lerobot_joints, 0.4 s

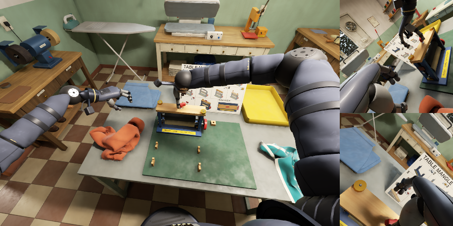R joints 98 30 -117 91 -124 59 -92, 633 -146 216, -1 0 -100, 98 -18 0, 77, tips 11 -2 124, 23 89 126, 6 89 125, -10 40 66, -22 39 59. L joints 58 41 -62 79 105 -43 -48, 634 123 228, 18 -32 -93, -42 83 -37, 49, tips 15 -15 125, 24 -79 126, 6 -79 125, -10 -40 66, -21 -39 59. Torso joints 800. Base. Camera 125 -15 708, 65 -12 -75, -18 -98 0
{"right_j1.pos": 97.7, "right_j2.pos": 30.1, "right_j3.pos": -116.9, "right_j4.pos": 91.5, "right_j5.pos": -123.9, "right_j6.pos": 59.3, "right_j7.pos": -92.4, "right_grip.pos": 80, "right_thumb_x.pos": 11.3, "right_thumb_y.pos": -2.3, "right_thumb_z.pos": 123.5, "right_index_x.pos": 23.4, "right_index_y.pos": 89.4, "right_index_z.pos": 125.7, "right_middle_x.pos": 6.5, "right_middle_y.pos": 89.0, "right_middle_z.pos": 125.2, "right_ring_x.pos": -10.1, "right_ring_y.pos": 40.1, "right_ring_z.pos": 65.9, "right_little_x.pos": -21.7, "right_little_y.pos": 39.2, "right_little_z.pos": 59.2, "left_j1.pos": 58.2, "left_j2.pos": 41.2, "left_j3.pos": -61.7, "left_j4.pos": 79.3, "left_j5.pos": 104.7, "left_j6.pos": -43.2, "left_j7.pos": -47.9, "left_grip.pos": 52, "left_thumb_x.pos": 15.2, "left_thumb_y.pos": -14.8, "left_thumb_z.pos": 124.6, "left_index_x.pos": 24.0, "left_index_y.pos": -79.1, "left_index_z.pos": 125.7, "left_middle_x.pos": 6.3, "left_middle_y.pos": -79.4, "left_middle_z.pos": 125.2, "left_ring_x.pos": -9.7, "left_ring_y.pos": -40.1, "left_ring_z.pos": 66.0, "left_little_x.pos": -21.0, "left_little_y.pos": -39.5, "left_little_z.pos": 59.3, "t1.pos": 799.7, "forward.pos": 0.0, "left.pos": 0.0, "turn_left.pos": 0.0}

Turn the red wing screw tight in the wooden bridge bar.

{"right_j1.pos": 98.8, "right_j2.pos": 35.4, "right_j3.pos": -117.9, "right_j4.pos": 101.2, "right_j5.pos": -127.8, "right_j6.pos": 61.7, "right_j7.pos": -87.8, "right_grip.pos": 72, "right_thumb_x.pos": 16.6, "right_thumb_y.pos": 4.7, "right_thumb_z.pos": 124.2, "right_index_x.pos": 23.4, "right_index_y.pos": 89.6, "right_index_z.pos": 125.7, "right_middle_x.pos": 6.4, "right_middle_y.pos": 89.2, "right_middle_z.pos": 125.2, "right_ring_x.pos": -10.1, "right_ring_y.pos": 40.2, "right_ring_z.pos": 65.3, "right_little_x.pos": -21.0, "right_little_y.pos": 39.0, "right_little_z.pos": 58.4, "left_j1.pos": 58.2, "left_j2.pos": 41.1, "left_j3.pos": -61.8, "left_j4.pos": 79.2, "left_j5.pos": 104.7, "left_j6.pos": -43.2, "left_j7.pos": -47.9, "left_grip.pos": 52, "left_thumb_x.pos": 15.0, "left_thumb_y.pos": -14.6, "left_thumb_z.pos": 124.6, "left_index_x.pos": 23.9, "left_index_y.pos": -79.3, "left_index_z.pos": 125.7, "left_middle_x.pos": 6.4, "left_middle_y.pos": -79.5, "left_middle_z.pos": 125.1, "left_ring_x.pos": -9.8, "left_ring_y.pos": -40.1, "left_ring_z.pos": 65.3, "left_little_x.pos": -21.6, "left_little_y.pos": -39.3, "left_little_z.pos": 58.8, "t1.pos": 799.7, "forward.pos": 0.3, "left.pos": 0.0, "turn_left.pos": 0.1}
